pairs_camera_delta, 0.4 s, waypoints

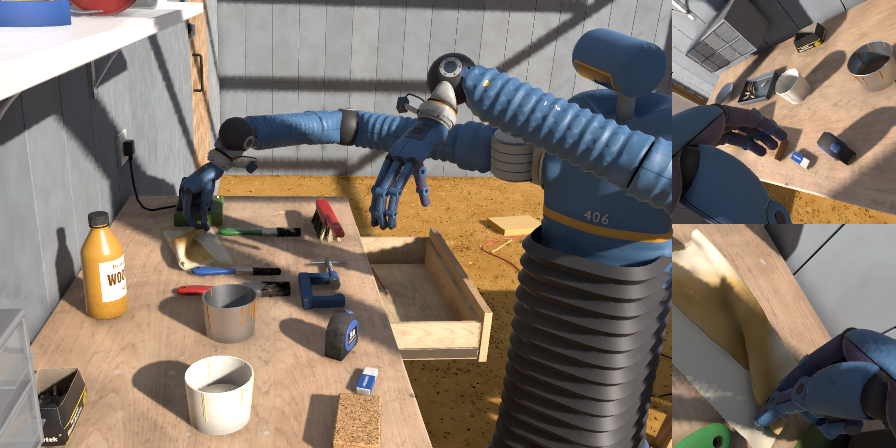R -324 3 1575, -4 94 35, -86 15 -49, 0, tips 16 33 144, 16 51 140, 6 37 71, -9 33 64. L 115 -24 1101, -3 94 35, 64 -25 73, 116, tips 15 27 139, 23 -111 142, 6 -111 142, -10 -112 137. Camera 742, 3 -94 -35

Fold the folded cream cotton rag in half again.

R: position x=+0 y=+0 z=+0 grip=+14 thumb thumb_x=-2 thumb_y=-13 thumb_z=+0 index index_x=-1 index_y=+12 index_z=+2 middle middle_x=+0 middle_y=-2 middle_z=+5 ring ring_x=+0 ring_y=-1 ring_z=+7 | L: position x=+0 y=+0 z=+0
